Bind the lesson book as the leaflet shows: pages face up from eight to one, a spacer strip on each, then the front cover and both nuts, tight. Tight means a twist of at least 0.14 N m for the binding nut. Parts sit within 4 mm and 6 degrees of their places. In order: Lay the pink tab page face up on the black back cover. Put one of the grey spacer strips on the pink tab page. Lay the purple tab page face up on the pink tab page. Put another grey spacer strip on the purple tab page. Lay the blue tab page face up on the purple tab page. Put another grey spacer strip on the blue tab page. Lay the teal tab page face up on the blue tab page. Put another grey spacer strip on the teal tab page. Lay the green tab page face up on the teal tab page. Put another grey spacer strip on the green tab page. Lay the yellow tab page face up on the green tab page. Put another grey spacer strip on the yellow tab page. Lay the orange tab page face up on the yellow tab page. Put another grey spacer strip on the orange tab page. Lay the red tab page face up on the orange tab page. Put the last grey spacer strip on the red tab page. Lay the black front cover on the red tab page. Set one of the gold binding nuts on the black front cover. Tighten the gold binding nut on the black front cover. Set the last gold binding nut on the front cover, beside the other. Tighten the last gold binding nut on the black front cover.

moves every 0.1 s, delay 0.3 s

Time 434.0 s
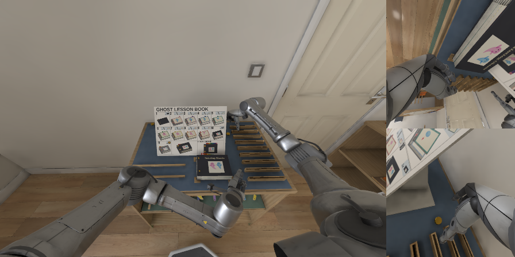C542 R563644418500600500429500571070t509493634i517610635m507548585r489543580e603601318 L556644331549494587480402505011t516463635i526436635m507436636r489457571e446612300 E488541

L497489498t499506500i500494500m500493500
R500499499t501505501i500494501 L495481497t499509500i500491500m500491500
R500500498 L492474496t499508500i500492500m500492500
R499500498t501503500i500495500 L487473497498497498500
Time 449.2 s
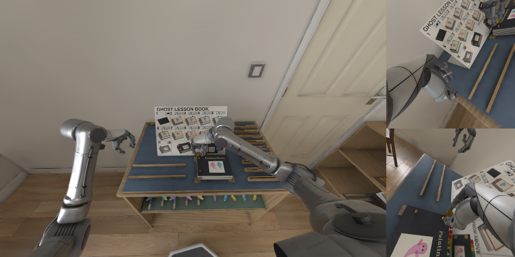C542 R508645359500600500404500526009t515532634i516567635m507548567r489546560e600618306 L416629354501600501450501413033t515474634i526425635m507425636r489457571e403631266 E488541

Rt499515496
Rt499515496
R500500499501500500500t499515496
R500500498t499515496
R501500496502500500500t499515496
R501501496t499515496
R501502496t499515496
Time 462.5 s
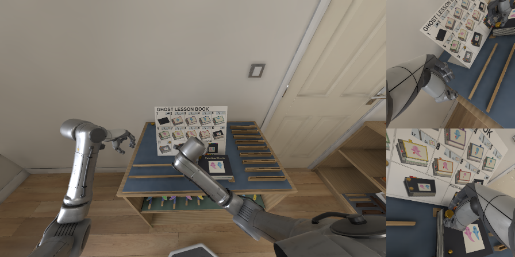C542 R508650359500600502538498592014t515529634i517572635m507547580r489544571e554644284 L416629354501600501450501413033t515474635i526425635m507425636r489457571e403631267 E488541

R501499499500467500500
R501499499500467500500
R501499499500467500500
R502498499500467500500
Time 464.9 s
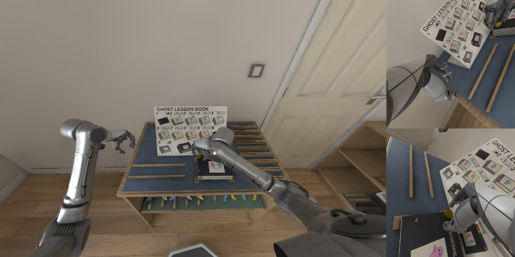C542 R509650359501600502421500561028t513520634i517582635m507547580r489544571e594630294 L416629354501600501450501413033t515474634i526425635m507425636r489457571e403631267 E488541

hold
hold
hold
hold
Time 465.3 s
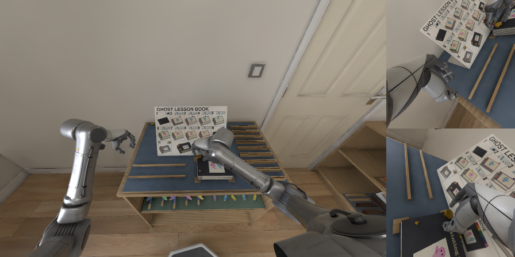C542 R509650359501600502424499565029t513519634i516582635m507547580r489544571e592632293 L416629354501600501450501413033t515474634i526425635m507425636r489457571e403631267 E488541

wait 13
R500499499500498500500
R500499499500489500500
R500499499500478499500
R501499500500472499500
R501498500500471500500
R501498500500471500500
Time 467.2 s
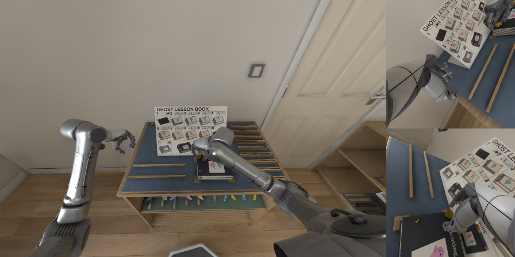C542 R509650359502600503418500558029t513519634i516582635m507547580r489544571e594630295 L416629354501600501450501413033t515474634i526425635m507425636r489457571e403631267 E488541

R500498499499471500500
R500499499499471500500
R500499499499471500500
R500498499500471500500
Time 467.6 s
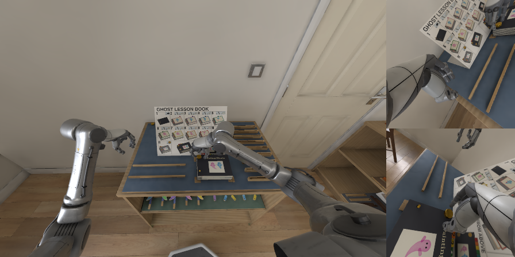C542 R509650359502600504403501526029t513519634i516582635m507547580r489544571e600621302 L416629354501600501450501413033t515474634i526425635m507425636r489457571e403631266 E488541

R499498499500471499500
R499498499499471499500
R499498499499471499500
R500498499499470499500
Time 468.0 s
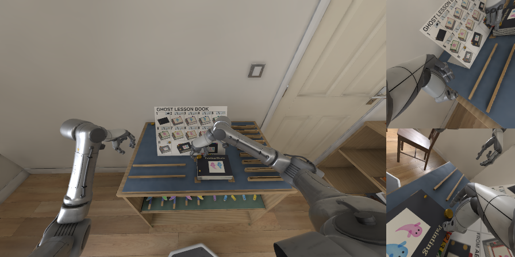C542 R509650359501600504402502480029t513519634i516582635m507547580r489544571e600612311 L416629354501600501450501413033t515474634i526425635m507425636r489457571e403631266 E488541

R500499499500471499500
R499498499500471499500
R499499499500471499500
R500499500499471499500
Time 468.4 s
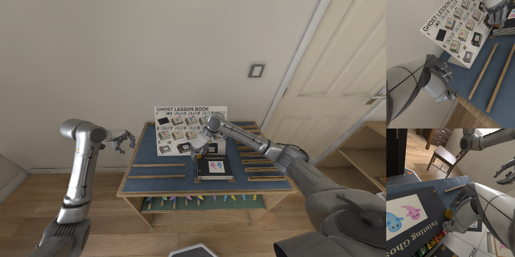C542 R509650359501600504418503442029t513519634i516582635m507547580r489544571e595606320 L416629354501600501450501413033t515474635i526425635m507425636r489457571e403631266 E488541

R500499499499473499500
R500498499500483499500
hold
hold
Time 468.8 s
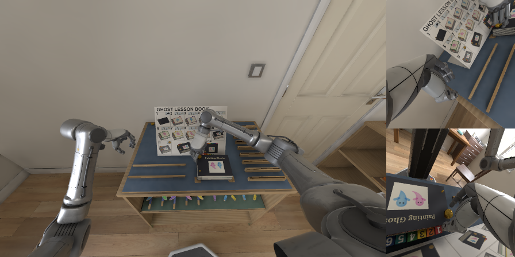C542 R508650359500600504448503414029t513519634i516582635m507547580r489544571e587601326 L416629354501600501450501413033t515474634i526425635m507425636r489457571e403631266 E488541

hold
hold
hold
hold
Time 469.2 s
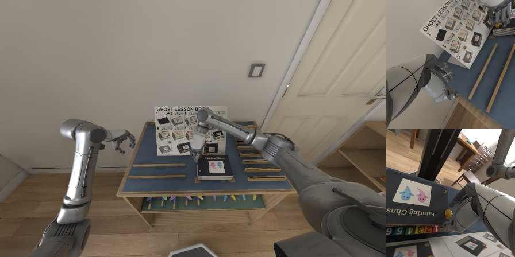C542 R508650359500600504457504410029t513519634i516582635m507547580r489544571e584600329 L416629354501600501450501413033t515474634i526425635m507425636r489457571e403631266 E488541

Rt501506500i500497500
Rt501507500i500496500
Rt501506500i500496500
Rt501505500i500496500
Rt501504500i500496500
Rt501504500i500496500
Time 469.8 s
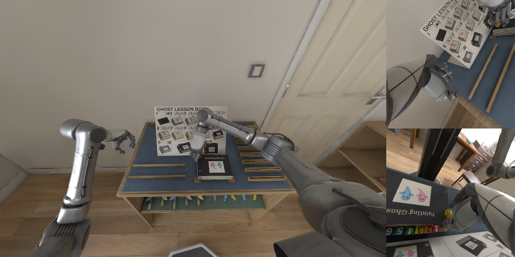C542 R508650359500600504457504410022t514525634i516579635m507547580r489544571e584600329 L416629354501600501450501413033t515474634i526425635m507425636r489457571e403631266 E488541

Rt501504500i500496500
Rt501504500i500496500
Rt500499500i500496500
Ri500496500
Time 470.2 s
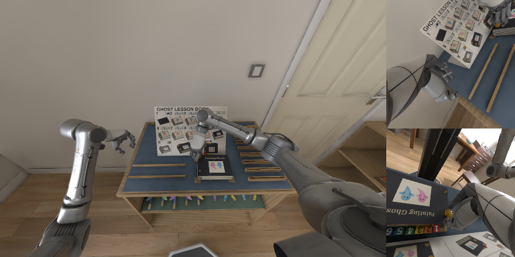C542 R508650359500600504457504410015t515529634i517575635m507547580r489544571e584600329 L416629354501600501450501413033t515474634i526425635m507425636r489457571e403631266 E488541

Ri500496500
Ri500496500
Rt500503499i500499499
Rt501508498i501495498m500500499r500500498
Rt500506499i500496499m500500496r500500497
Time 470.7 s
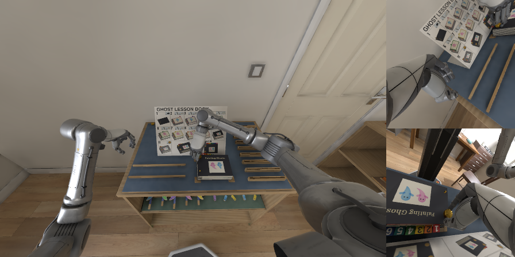C542 R508650359500600504457504410013t515529635i517570635m507547580r489544571e584600329 L416629354501600501450501413033t515474634i526425635m507425636r489457571e403631266 E488541

Rr500500497
Ri500497499m500500497r500500497
Rt500504499m500500498r500501497
Rm500500498
hold
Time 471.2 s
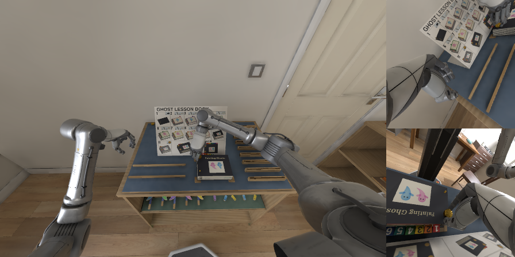C542 R508650359500600504457504410011t515531634i516569635m507547576r489544568e584600329 L416629354501600501450501413033t515474634i526425635m507425636r489457571e403631266 E488541

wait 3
Rt500505499i500496499m500500499r500500499
Ri501495499m500500498
Rr500500499
Rr500500499
Rt500506499
Rt500506499m499500499
Rt500506499r500501499
hold
Ri500494499
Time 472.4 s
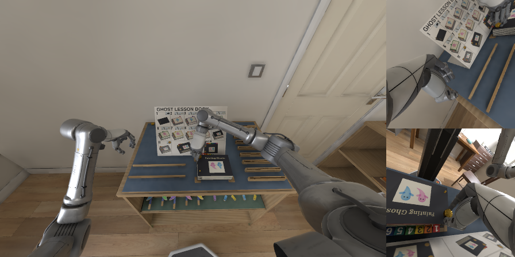C542 R508650359500600504457504410011t515531634i517569635m507547572r489545564e584600329 L416629354501600501450501413033t515474634i526425635m507425636r489457571e403631266 E488541

Rm500501499r500500499
Rt501507498
Rt500507498
Rt500507498i501494498m500500499
Rt500507498
Rt500507498r500500499
R501499499500509500500t501507498
R501499499500524500500t501508498i501493498m500500499
R501499499500537501500t501508498r499501499
R501500499501542502500t501508498
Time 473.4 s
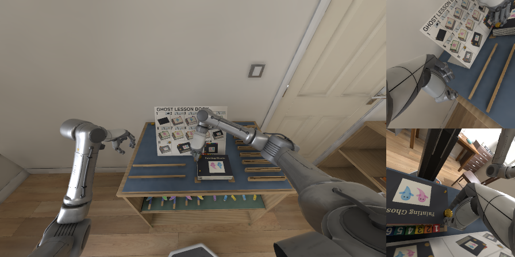C542 R508650359500600504456504410011t515531634i517568635m507548569r489546562e584600329 L416629354501600501450501413033t515474634i526425635m507425636r489457571e403631266 E488541

R501499499501543502500
R501499499501542502500
R501499499500541502500
R500499499501539502500
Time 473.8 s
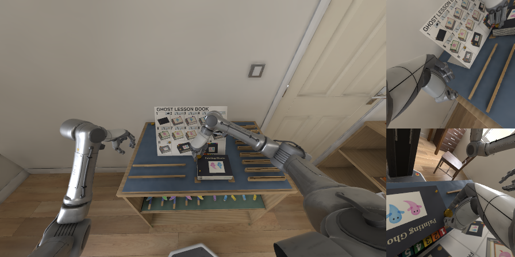C542 R508650359502600504418504443010t515531634i517568635m507548569r489547561e592604322 L416629354501600501450501413033t515474635i526425635m507425636r489457571e403631266 E488541

R500500499501537502500
R500499498501536502500
R500499498501535501500
R500499498501533501500
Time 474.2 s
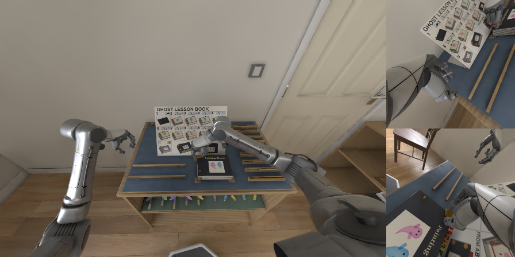C542 R509650359502600503400502495010t516532634i517569635m507548569r488547561e601611312 L416629354501600501450501413033t515474634i526425635m507425636r489457571e403631266 E488541

R500499499501531501500
R500499499501531501500
R500500499501532501500
R499500498501534501500
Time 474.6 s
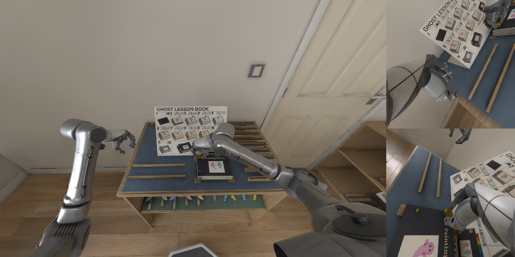C542 R509650359502600502407501537010t516532634i517569635m507548569r488547561e602620302 L416629354501600501450501413033t515474634i526425635m507425636r489457571e403631266 E488541

R499500498501535500500
R500499499501535500500
R500499499500537500500
R500499498500540500500
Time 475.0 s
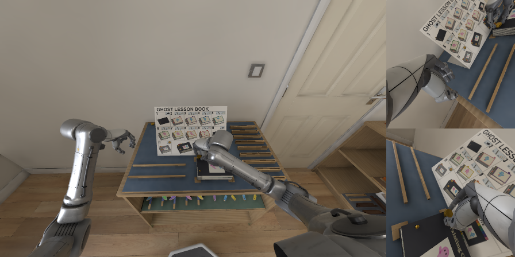C542 R509650359500600502437499578010t516532634i517569635m507548569r488547561e594630294 L416629354501600501450501413033t515474634i526425635m507425636r489457571e403631267 E488541

R499500498501542500500
R499500498501542500500
R500499498500542500500
R500499498500539500500
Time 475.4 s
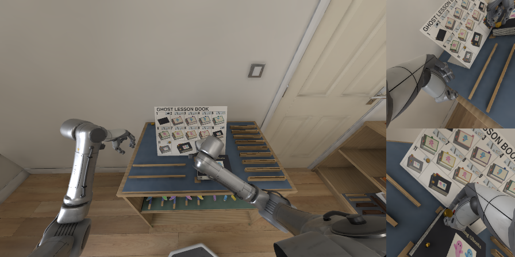C542 R509650358500600501478499598010t516532634i517569635m507548569r488547561e579639289 L416629354501600501450501413033t515474634i526425635m507425636r489457571e403631267 E488541

R499499498500525499500
hold
Rt500506499m500501499
hold
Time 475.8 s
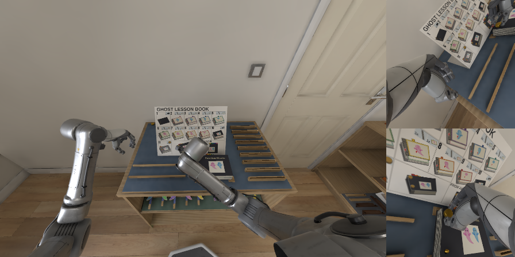C542 R509650358499600501535499594010t516532633i517569635m507548569r488547561e559643286 L416629354501600501450501413033t515474634i526425635m507425636r489457571e403631267 E488541

R501499499500500500500t500504499i501494499
Rt500501500i500498500m500499501
Rt500499500i500501500
hold
Rt500499500i500501500
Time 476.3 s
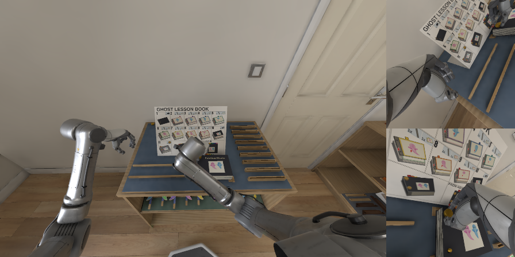C542 R508650358500600501543499590010t516533634i516570635m507549568r488547561e556643286 L416629354501600501450501413033t515474635i526425635m507425636r489457571e403631267 E488541

Rt500499500
Rt499497500i500503500
Rt499493500i500507500m500499504r500499503
Rt498490500i500509500m500500506r501498507
Ri500507500m500499508r501497507
Rt499495500m500500506r500499505
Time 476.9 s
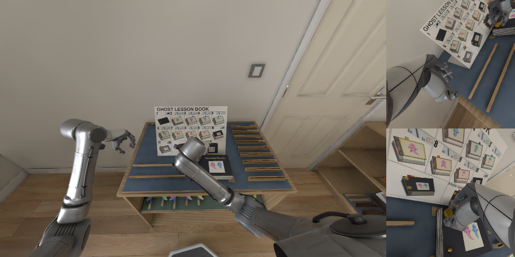C542 R509650358500600501543499590015t515529634i516573635m507548569r488547561e556643286 L416629354501600501450501413033t515474634i526425635m507425636r489457571e403631267 E488541

Rm500500505r500499504
hold
hold
hold
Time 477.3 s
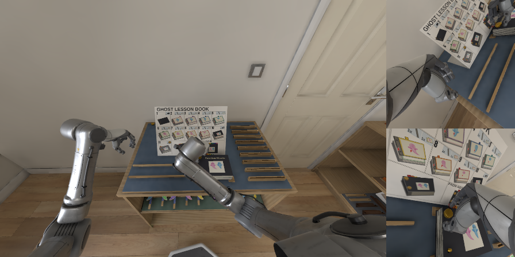C542 R509650358500600501543499590028t514520634i516582635m507547578r489544569e556643286 L416629354501600501450501413033t515474635i526425635m507425636r489457571e403631267 E488541

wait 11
R501499499500497500500
R500499499500486500500
R500500500500474500500
R501500500500468499500
R502499499500467500500
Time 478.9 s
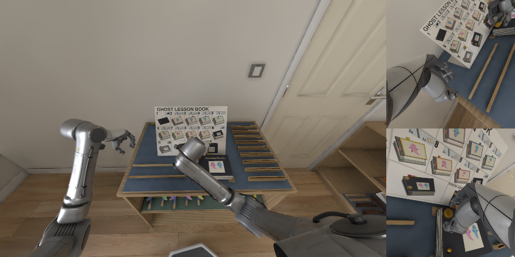C542 R509650358500600501540499592029t513520634i516582635m507547580r489543571e557643286 L416629354501600501450501413033t515474634i526425635m507425636r489457571e403631267 E488541

R501498499500467500500
R501499499500467500500
R501499499500467500500
R501499499500467500500
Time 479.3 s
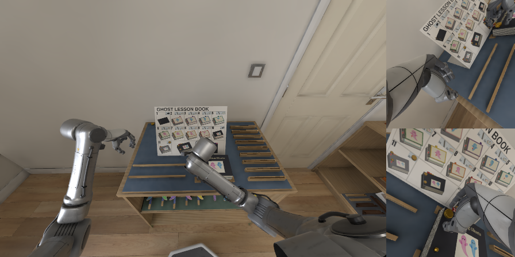C542 R509650358501600501497499600029t513520634i516582635m507547580r489543571e569642286 L416629354501600501450501413033t515474634i526425635m507425636r489457571e403631267 E488541

R500499499500507500500
hold
hold
hold
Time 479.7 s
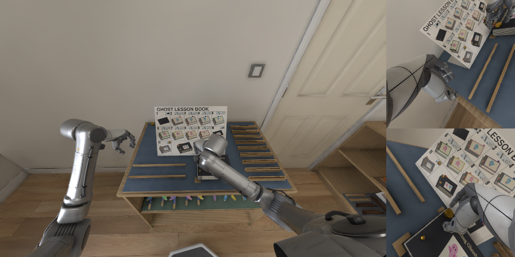C542 R509650359503600502456499590029t513520634i516582635m507547580r489543571e583638289 L416629354501600501450501413033t515474635i526425635m507425636r489457571e403631267 E488541

hold
R501500500500501500500t500498500i500502500
R501499499500503500500t499494500i500506500
R500499499500504500500t499491500i500509500
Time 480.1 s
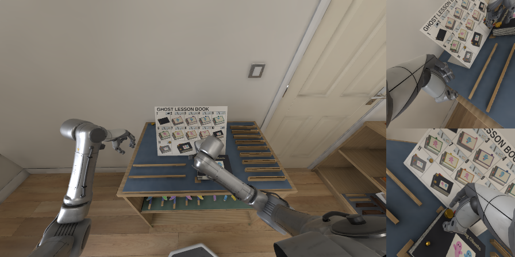C542 R509650358502600501474499597029t513520634i516582635m507547580r489543571e578640288 L416629354501600501450501413033t515474634i526425635m507425636r489457571e403631267 E488541

R500499499500505500500t499490500i500509500
R500499499500505500500i500506500
R500499499501504501500
R501499499501504500500t500499500
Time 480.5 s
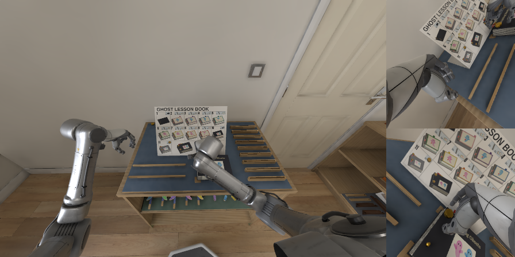C542 R509650358502600501477499597037t513514634i516588635m507547580r489543571e576640287 L416629354501600501450501413033t515474634i526425635m507425636r489457571e403631267 E488541

R501500499500504500500
R500499499500504500500
R501499499500503500500
hold
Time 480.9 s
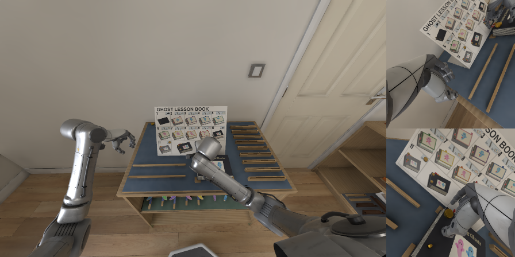C542 R509650358502600502484499599047t512507634i516594635m507547580r489543571e574641287 L416629354501600501450501413033t515474634i526425635m507425636r489457571e403631267 E488541

hold
hold
hold
hold
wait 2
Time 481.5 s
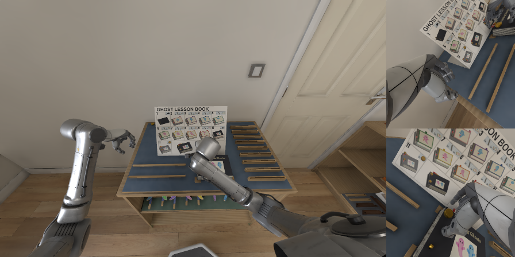C542 R509650358502600501488499599047t512507634i516594635m507547580r489543571e573641286 L416629354501600501450501413033t515474634i526425635m507425636r489457571e403631267 E488541

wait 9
R501499499500494500500
R501499499500482500500
R501499500500473499500
R501499500500470499500
R501499500500470500500
R500499499500470500500
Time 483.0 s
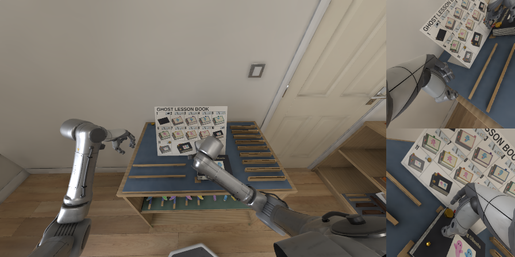C542 R509650358502600501477499597047t512507634i516594635m507547580r489543571e577640287 L416629354501600501450501413033t515474635i526425635m507425636r489457571e403631267 E488541

R500499499500470500500
R500498499500469500500
R501498499499469500500
R501499500499470500500
